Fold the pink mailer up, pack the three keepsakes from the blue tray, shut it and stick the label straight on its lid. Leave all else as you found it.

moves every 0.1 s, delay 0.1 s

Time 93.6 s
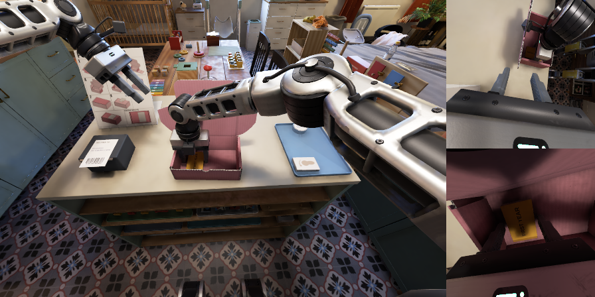C549 R475614335500600500600500498068e534531305 L442565357554584493498493400045e400519290

R513452496e521464502
R525455496e532463501
R542469496499497500500e544470501
R554483496499493500500
R561493495499484500500
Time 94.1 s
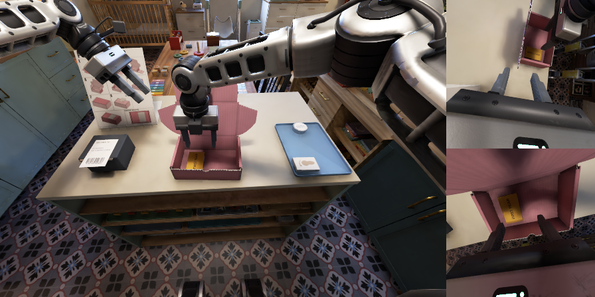C549 R486592334500600501600500500068e549514306 L442565357554584493498493400045e400519290

R564497494500476500503
R566499494500472499500e560495487
R567501495500472499500e557496482
R565502496499471499503e554500479
R562502496499471499505e550504477
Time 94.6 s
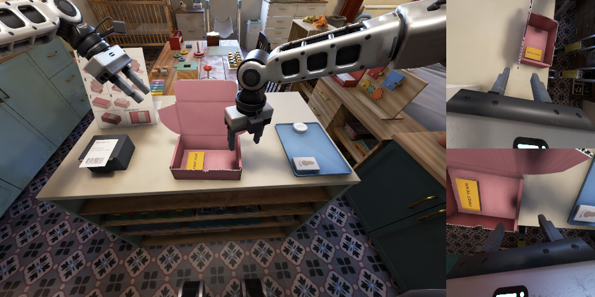C549 R519590331500600501592500539071e580510301 L442565357554584493498493400045e400519290

R560501499499471499500e547505474
R559501501500472500500e541506473
R555500504500472500500
R550501505500472499500
R545506506500471499500
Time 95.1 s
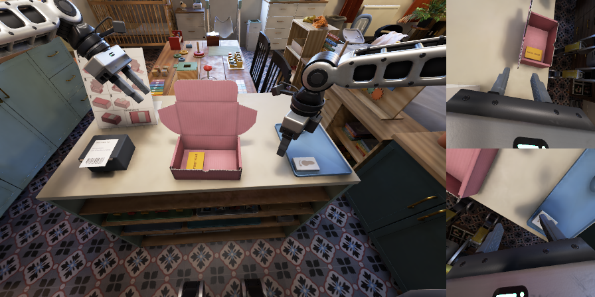C549 R550590330499600500560500580076e604513287 L442565357554584493498493400045e400519290

R539512506500471499505
R532516505500472499500
R525517504500473500497
R517516503500478500500e504504496
R511513502500484499500e501502499
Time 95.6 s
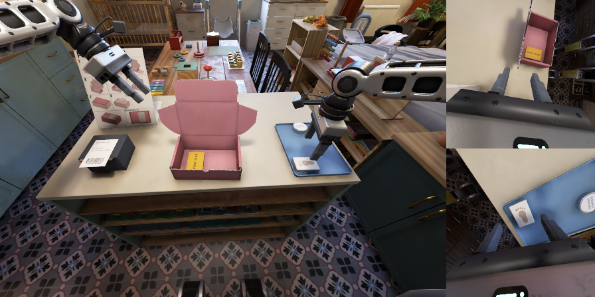C549 R569596333499600500512500599078e613519279 L442565357554584493498493400045e400519290

R505507501500492499500
hold
hold
hold
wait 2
R499512500500500500495
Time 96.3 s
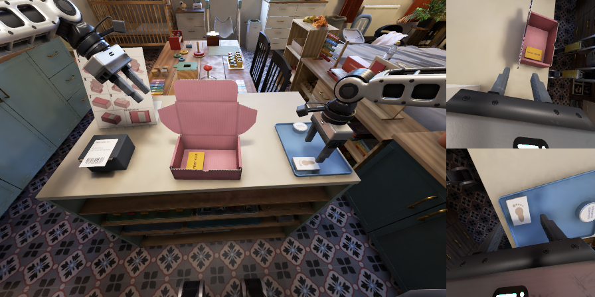C549 R572600333500600500498500600078e613520279 L442565357554584493498493400045e400519290

R499525500500501500490
R499530500
R499527500
R499523499501501500500
R499520499
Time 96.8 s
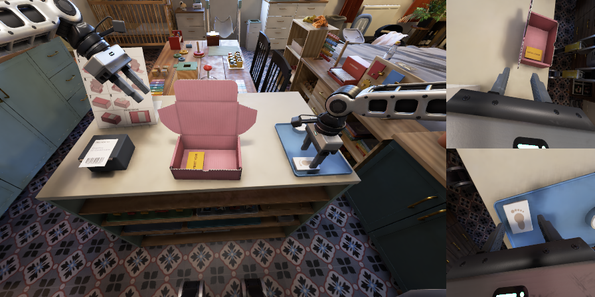C549 R572611333500600500499500600068e611524282 L442565357554584493498493400045e400519290

R500515500
R500510500e500510501
R500505500
hold
hold
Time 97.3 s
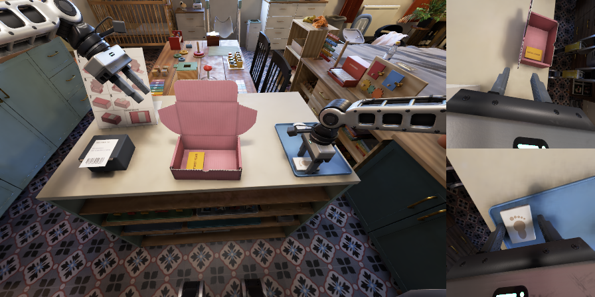C549 R572618333500600500499500600068e611529283 L442565357554584493498493400045e400519290

R500500500500500500473
hold
hold
hold
R500498500
R500487500
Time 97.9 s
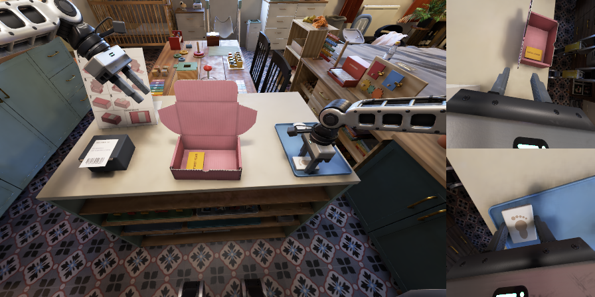C549 R572618333500600500499500600054e611529283 L442565357554584493498493400045e400519290

R499474500
R494465500
R490465500
R492477500499500500500
hold
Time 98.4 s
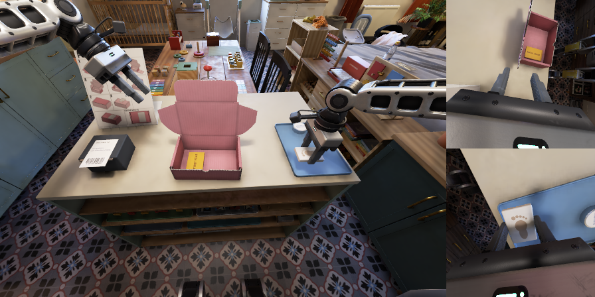C549 R569604333500600501500499600054e612524281 L442565357554584493498493400045e400519290

hold
R500500501
R498497500500502500500
R491485499500512500500e498491501
R482473498500523500500e495487504
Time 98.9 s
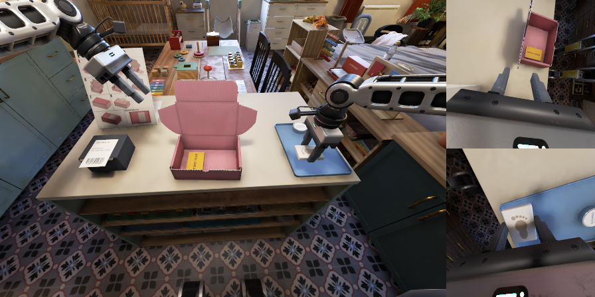C549 R568602333500600500503500600054e612524281 L442565357554584493498493400045e400519290

R472472495500529500500e491484507
R464478493500530500500e487488512
R457488492500530500500e481490517
R452496493500530500500
R448499496500530500500
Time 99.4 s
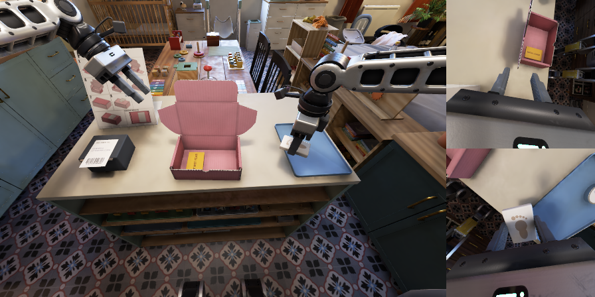C549 R550591330500600500553500585054e606517286 L442565357554584493498493400045e400519290

R446498500500530501500
R445498503500530501500e460495525
R446498504500530501500e456494523
R446498504500530500500e454496520
R445498504500530500500e452499517
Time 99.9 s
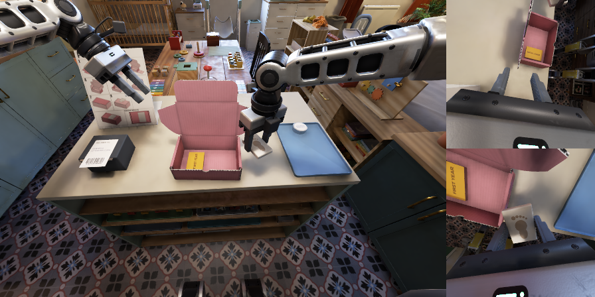C549 R522590331500600500589500545054e586514299 L442565357554584493498493400045e400519290

R445498504500530500500e450500514
R445498503501529501500e451500510
R447498503501520501500e452503507
R449499503500511501500e453507504
R453505504e455510501
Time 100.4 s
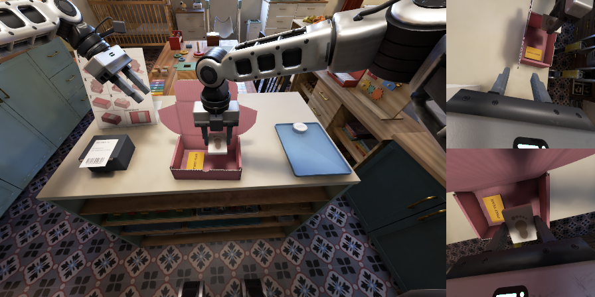C549 R493590333500600500600500501054e560515306 L442565357554584493498493400045e400519290

R457512504
R468522504501500500500
R479532502
R491535502
R498533502
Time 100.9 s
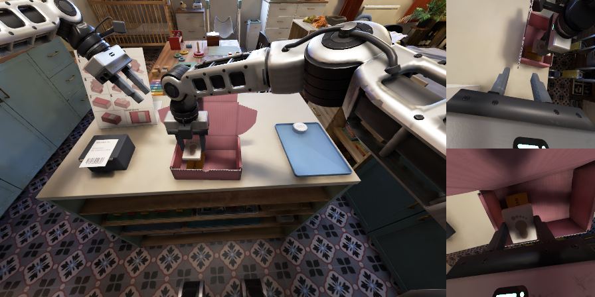C549 R475600334500600500600500498054e539523306 L442565357554584493498493400045e400519290

R501529502
R501525501
R500520500e494510499
R500515500
R500508500
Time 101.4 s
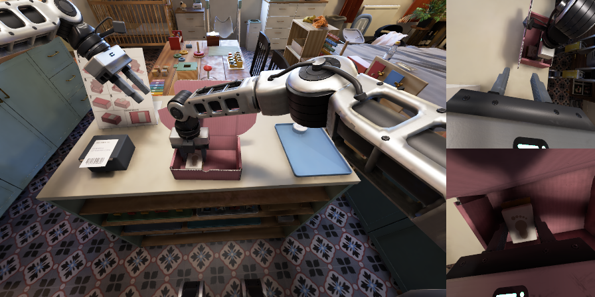C549 R475614335500600500600500498054e536533306 L442565357554584493498493400045e400519290

hold
hold
R500501500500500500515
R500501500500500500508
hold
hold
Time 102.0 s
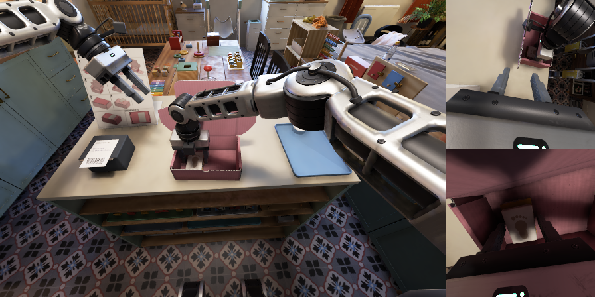C549 R475616335500600500600500498062e535534305 L442565357554584493498493400045e400519290

R500494501
R501485501
R503471500
R505455498
R518451497e525464503
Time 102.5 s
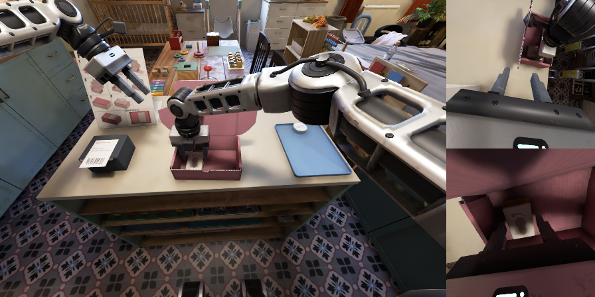C549 R476609335500600500600500498062e537530306 L442565357554584493498493400045e400519289

R538458495e542465503
R557473494500500500500e559471500
R569487494e567482496
R575495495501500500504e571487489
R577497496503499499500e570489482
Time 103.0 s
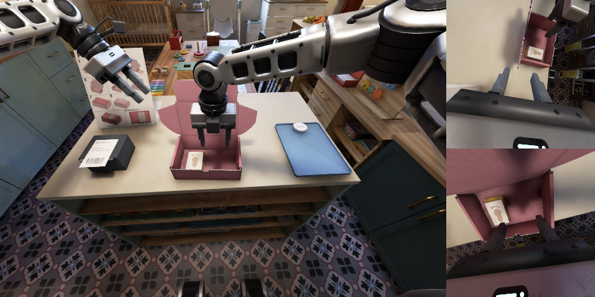C549 R498591333499600501600501499062e562514306 L442565357554584493498493400045e400519290

R577497498504499499504e567493476
R578498500504499499500e566497469
R576499509504499500507e557501467
R571499523504499500500e544505471
R563500537504500499507e527508481
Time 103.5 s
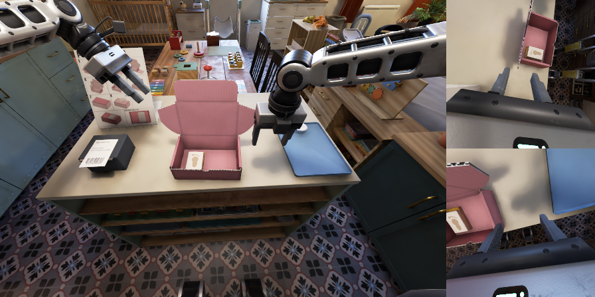C549 R538589333499600509600501500077e597511293 L442565357554584493498493400045e400519290

R553501547504500499500e511508493
R545502551504499499505
R541503550505499499500
R536507546505499500500
R532511543505499500500
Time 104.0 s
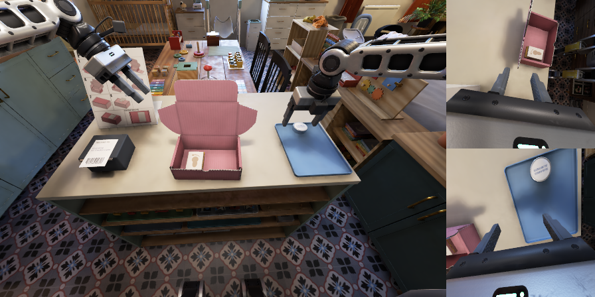C549 R565589356499599516600500501089e603516288 L442565357554584493498493400045e400519290

R528515538505499499500
R523516532506500499500
R517516525505500500500
R512514518504499500500
R507510512
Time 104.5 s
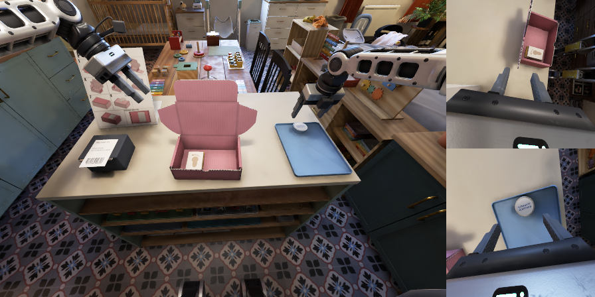C549 R580596374499597524600500502089e599525294 L442565357554584493498493400045e400519290

Re496500502
hold
R500499500
hold
R501507502500500500496
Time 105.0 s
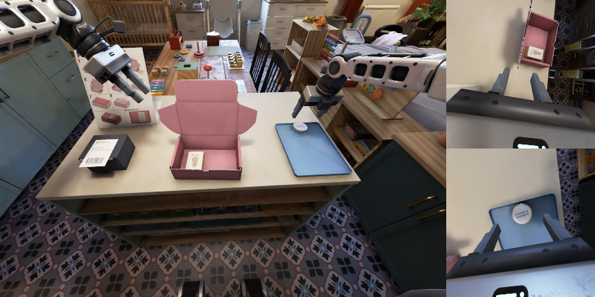C549 R581598377499597526600500503089e597526295 L442565357554584493498493400045e400519290

R501519506
R502527508500500500496
R502529507
R500526504
R499523503
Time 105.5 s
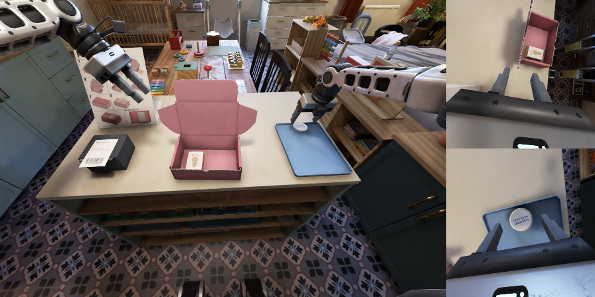C549 R582608380499597526600500503081e593533298 L442565357554584493498493400045e400519289

R500518502
R500514501
R501508500
R500504500
hold
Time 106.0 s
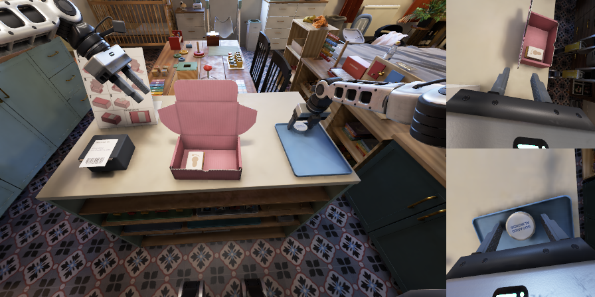C549 R582617380499597526600500503081e589539299 L442565357554584493498493400045e400519290

hold
R500500500500500500464
hold
hold
hold
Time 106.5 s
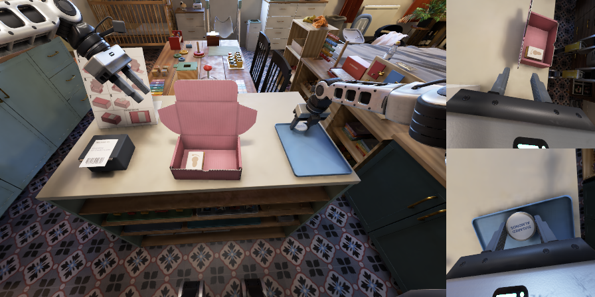C549 R582617381499597526600500503056e589539299 L442565357554584493498493400045e400519290

R500493500
R499480500
R496469499e509477496
R492464496e510474496
R491471495e508480495
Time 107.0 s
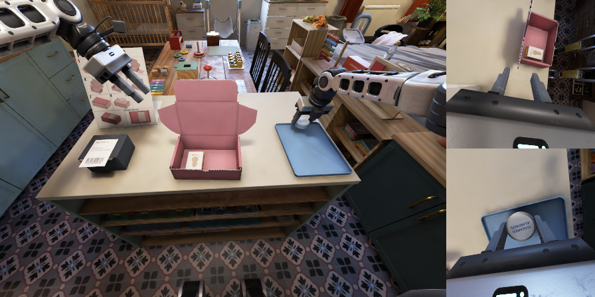C549 R581608380499596526600500503056e592534298 L442565357554584493498493400045e400519290

R496485497e503490499
hold
hold
hold
hold
R491486489500501500500
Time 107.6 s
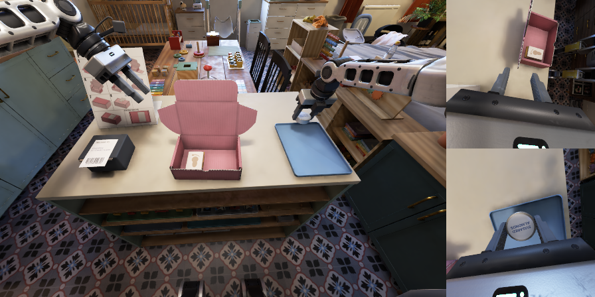C549 R579602379499597526600500503056e594528297 L442565357554584493498493400045e400519290

R483473476
R477470465500501500500
R473478458
R468488453500501500500e516480483
R464496449
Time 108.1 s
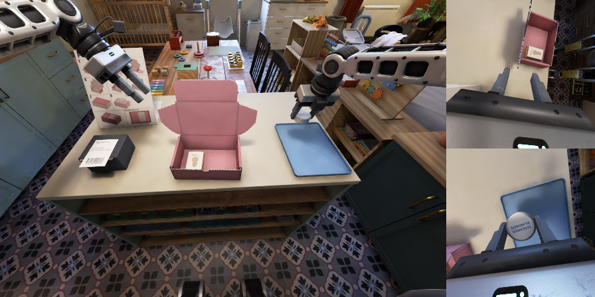C549 R570592366500596526600500502056e602519290 L442565357554584493498493400045e400519290

R462500447499501500500
R461501447
R458500451499501500500
R452498458e483490512
R443497473499501500500e467489524
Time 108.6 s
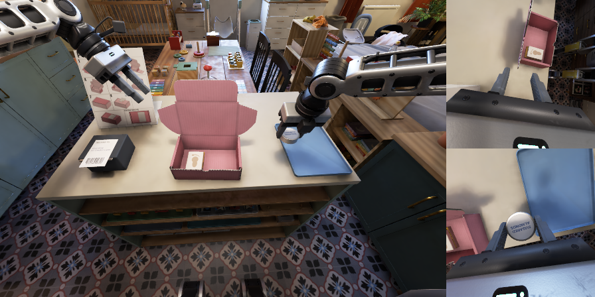C549 R550591340500596526600500500056e605513286 L442565357554584493498493400045e400519290

R437497488e454492531
R436498499500501501500e448496530
R438498503e447497525
R441500503
R445506503
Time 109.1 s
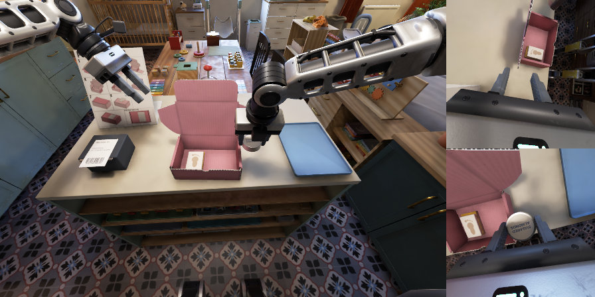C549 R518589333501597526600500498056e582509300 L442565357554584493498493400045e400519289

R458521502500500500500
R473535502
R487542502e481524507
R496541502e489521504
R500536501
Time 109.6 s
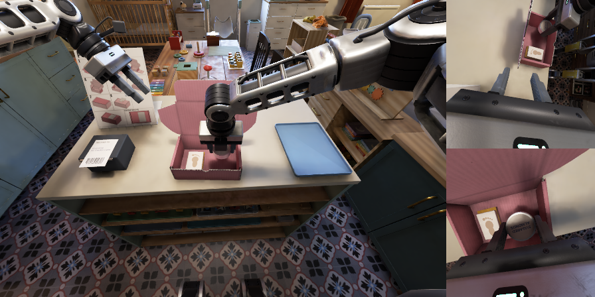C549 R498602334501597526600500498056e562519307 L442565357554584493498493400045e400519289

R500530500
R500522500
R500516500
R500509500
hold
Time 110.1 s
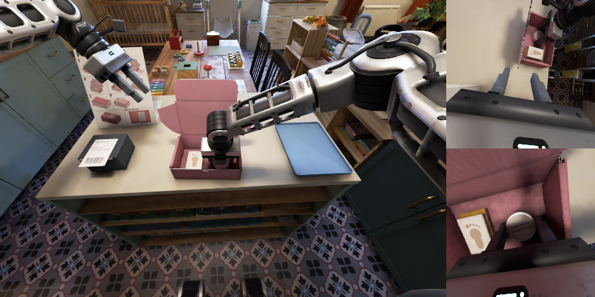C549 R498616334501597526600500498056e559527308 L442564357554584493498493400045e400519290

hold
R501500500500500500514
R501500500500500500510
hold
hold
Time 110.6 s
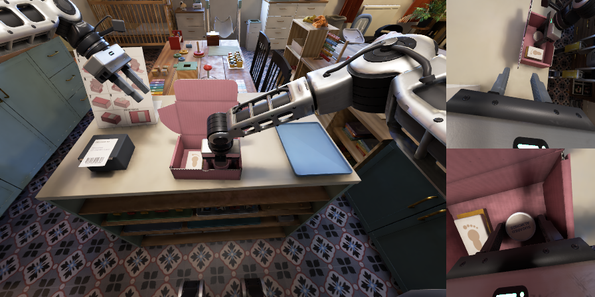C549 R498617334500597526600500498066e559527308 L442564357554584493498493400045e400519290

R500498500
R499490500
R499480500
R499470499e506478498
R499462498e506474497
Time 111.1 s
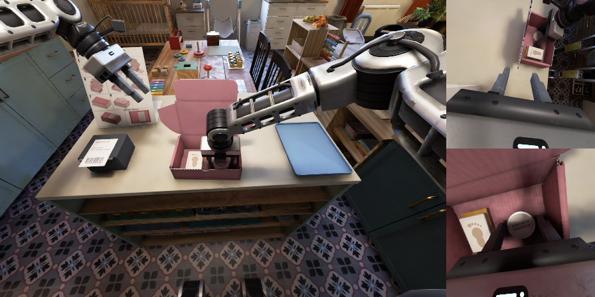C549 R498613334501597526600500498066e560525308 L442564357554584493498493400045e400519289

R499458498e507474496
R499456499500498500500e508476495
R498454501502490499500e509475494
R495454502504481498495e508475493
R489456506506474498500e506478493
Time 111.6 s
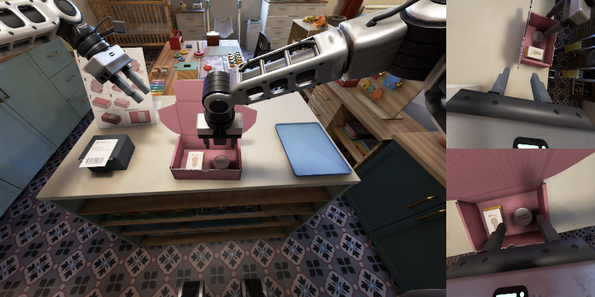C549 R497591334499596527600500504066e564512305 L442565357554584493498493400045e400519290

R483459509507470498488e503483494
R479461512508469498500e500486495
R476463513508469498487
R474465514508468497500
R473468515508468497488
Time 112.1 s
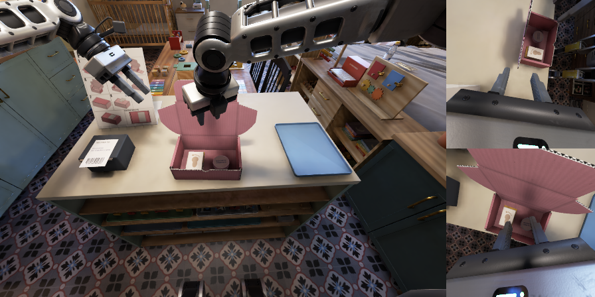C549 R488569339486592536584492554036e565503303 L442565357554584493498493400045e400519290

R474471514508468498500 L502503500
R475473513508468498488 L504506499
R477475512508468498500e490502502 L505509499499500500500
R479477511508468498488e491502502 L505509500
R481479511508468498500 L505509500
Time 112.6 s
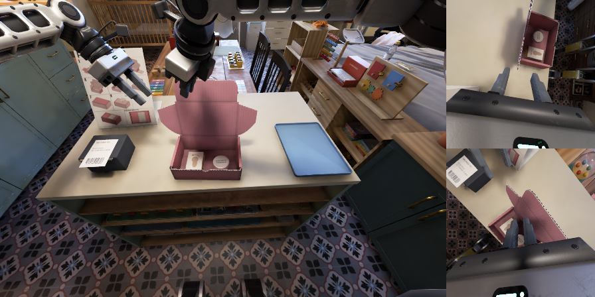C549 R475554346468588535540479589012e560504303 L443567356554584492498492400045e400520290

R484484509507471498500 L504508500499500500500
R490491505505481498500
L501501500
hold
hold
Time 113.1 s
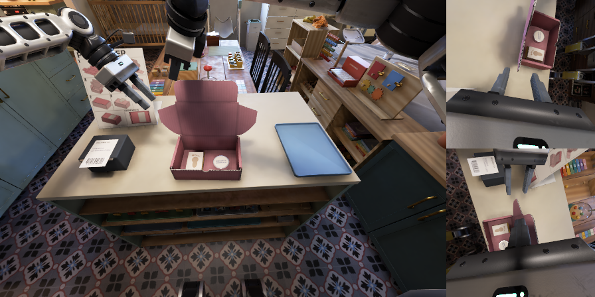C549 R468547349458586528501469595000e557506304 L445570356554583491498491400045e400521290

R501500515 L506510499500500500496
R500501528 L512519499500500500492
R500506532 L514523499
R501510527 L512519498500499500496
R501516518 L509514498
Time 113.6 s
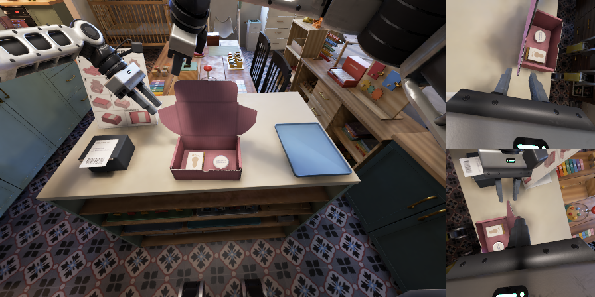C549 R468548358458586528501469595000e552509305 L449577356554584491498491400037e401524291

R501521509e498509502 L506509499500500500467
R500523503 L504505499
R500519498 L501502499501500500500
R500511487 L500502497503500501500
R500503478 L500502496505500500500
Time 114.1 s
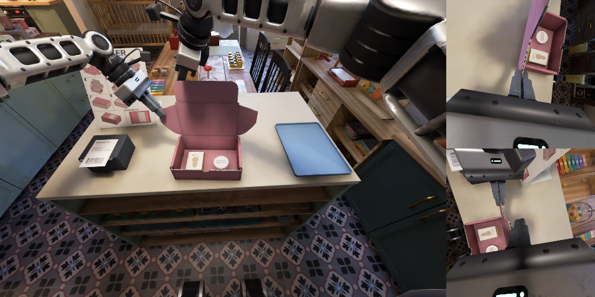C549 R468557363458586529501469595000e551515306 L452580355554584492499492400002e401526291

R500500475 L500502496
R499500477
R498504477e509493498
R499509476e509494498
R500518477 Le502496502
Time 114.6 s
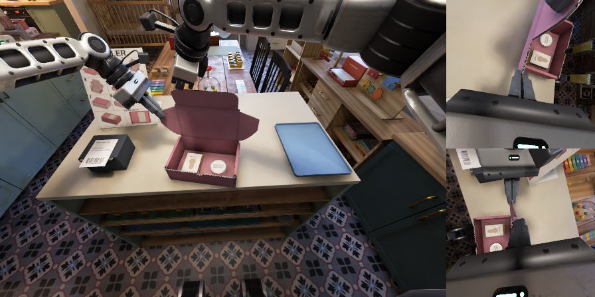C549 R468559352458586529502468595000e557512306 L452580354554584496497497400002e397526289

R501526480 L498502502499498501500
R503531488
R503531495
R503526500
R502521502
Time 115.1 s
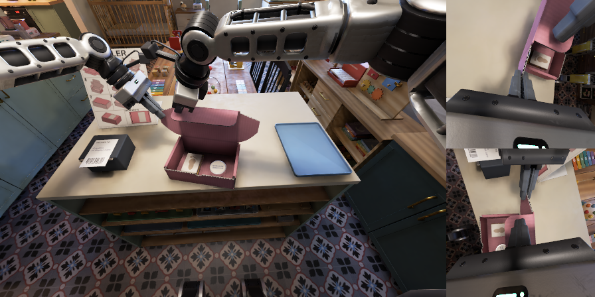C549 R468569344457585530502468595000e560514307 L452580354554584496497497400003e398524289

R501515504
R500513503
R500509501
R501504499
R510491497
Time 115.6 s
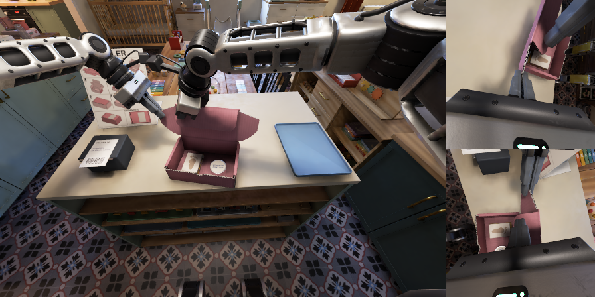C549 R468574345458586529502468595000e559517307 L452580354554584496498497400002e398524289

R521479496
R536472505e531485493
R544472513e537487490
R547482511e539495489
R546494505e539501488
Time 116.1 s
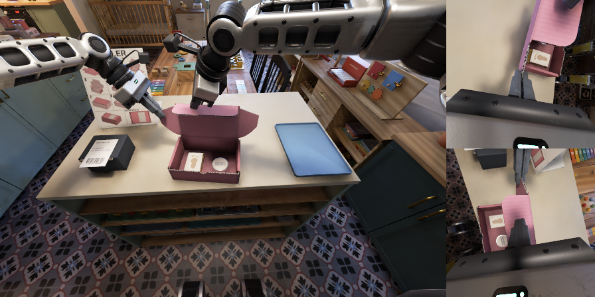C549 R481564346458586529502469595000e572512304 L452580354554584496499497400002e398524289

R546499502e539503486
R547498501499500500500e539505484
R548498503496500501500e536507483
R548499507493500503515e531510484
R545499513490499504500e523513488
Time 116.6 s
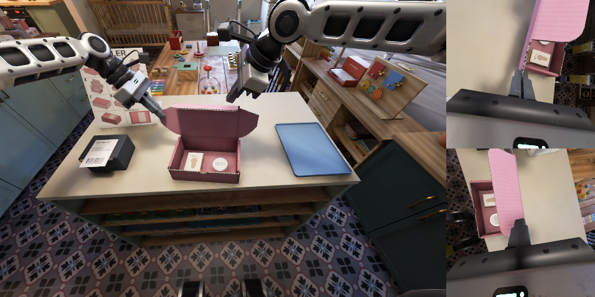C549 R506562348457586527502471596000e592514296 L452580354554584496499497400002e398524289

R541499516488499505520e513512494
R534503514487499505500e506512498
R528510511487499505515e501512501
R518517505487499505500
R509520500488500505500
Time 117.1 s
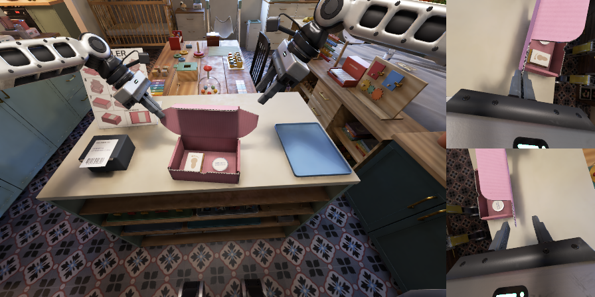C549 R527563354449586508502492600050e599521293 L452580354554584496499497400002e398524289

R503513499493500503500
R501505500
hold
hold
R494510496500501500497
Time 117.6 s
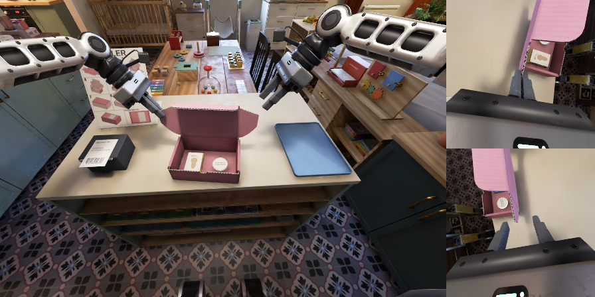C549 R529568354445584498501503600050e598525294 L452580354554584496499497400002e398524289

R488520492499502500493
R486524491499502500500
R486520493500502500497
R489515495501503500500
R492511497500503500460
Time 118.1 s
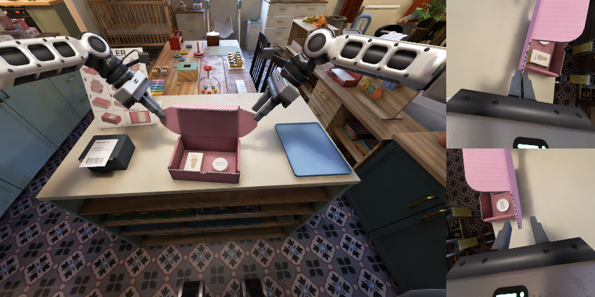C549 R523578351445584500505504600040e598528294 L452580354554584496499497400002e398524289

R497506499
hold
hold
R499501499
R499501498500505500500 L500501498500498500500
R498501496500511499500 L501501496500495501500
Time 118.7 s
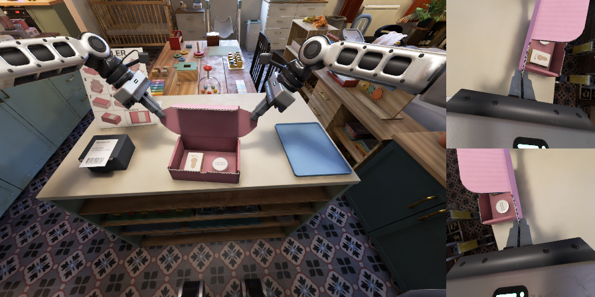C549 R522579350445584501507504600002e598529294 L452580354554584496499497400002e398524289

R497501492500520499500e511487491 L502500492500484501500
R495502489500528499500 L503500489499474501500
R494502487500532499500 L505500487500468502500
R493501488499533499500 L506500488499466502500
R492501489499532499500 L507500489499468501500e493476486
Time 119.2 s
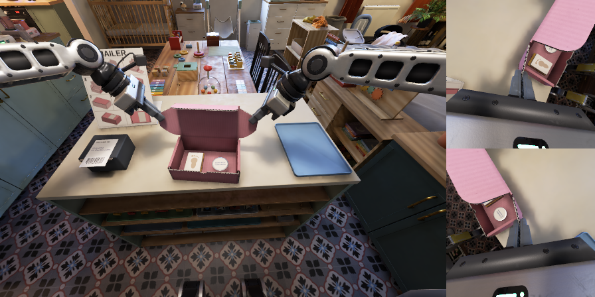C549 R521579346451584523546502589002e604523289 L452580350551585516533498406002e389521281

R491502490499530499500e490491507 L507501489500470501500e499472491
R490502491500529499500 L507501489501471501500e504473495
R490502492501528499500 L508501490501472500500e505483499
R490503493502527500500 L508502491502473500500e503499503
R489503493502527500500 L509502492502474500500e501512507
